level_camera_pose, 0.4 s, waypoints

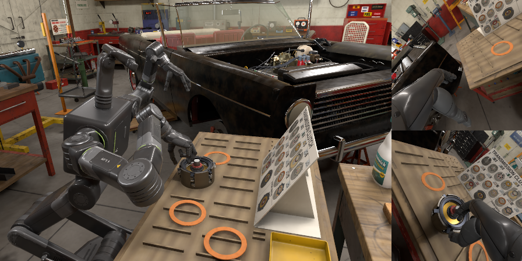R -68 534 951, 1 100 0, 98 0 22, 34, tips 15 22 124, 23 71 125, 6 72 125, -10 40 66, -21 39 59. L -110 390 1446, 0 100 0, -99 0 11, 96, tips 15 12 123, 21 -106 124, 4 -106 125, -13 -107 122, -28 -104 102. Base. Camera 642, -1 40 92, 100 3 0
R483633488501600500598500522034t500500500i500500500m500500500r500500500l500500500 L473598612500600500401500511096t500500500i500500500m500500500r500500500l500500500 B500500500

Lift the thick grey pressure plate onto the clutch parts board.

R483632487501600500596499526034l500500501
